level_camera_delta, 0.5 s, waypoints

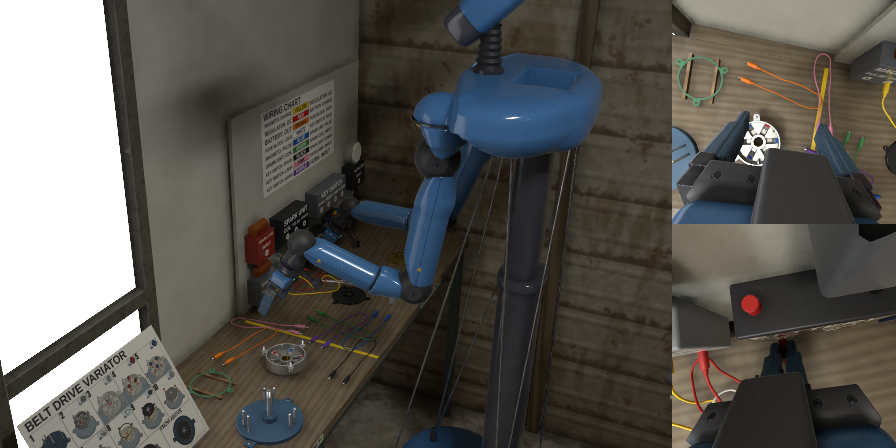R -44 1198 2414, -44 86 24, 43 -3 90, 11. L -170 1086 1880, -38 90 19, 44 0 90, 94. Base. Camera 1256, 0 41 91, 100 -1 0

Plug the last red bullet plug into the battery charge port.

R497499502499501502489 L499501501500500500500 B500500500
